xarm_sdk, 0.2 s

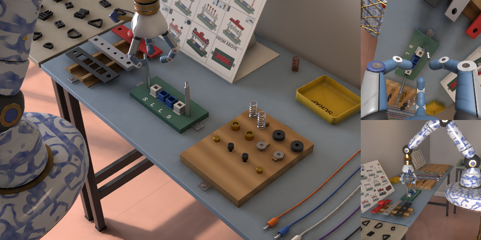R 502 82 121, 1 0 -100, 100 -1 1, 39, tips 0 -27 132, 23 13 132, -24 14 132. Base. Camera -204 -871 988, 47 57 -67, 74 -67 -5
arm.set_servo_cartesian([502.4, 81.9, 121.0, 179.7, 0.3, 89.6])
arm.set_gripper_position(232)
arm.move_thumb(0.0, -27.4, 132.1)
arm.move_index(23.5, 13.4, 132.2)
arm.move_middle(-24.1, 13.8, 132.3)
base.move(0.0, 0.0, 0.0)

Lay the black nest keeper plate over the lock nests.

arm.set_servo_cartesian([494.6, 109.3, 142.3, 180.1, 0.4, 89.7])
arm.set_gripper_position(181)
arm.move_thumb(0.0, -23.5, 132.1)
arm.move_index(19.5, 11.4, 132.2)
arm.move_middle(-20.6, 11.9, 132.3)
base.move(0.1, 0.1, 0.0)
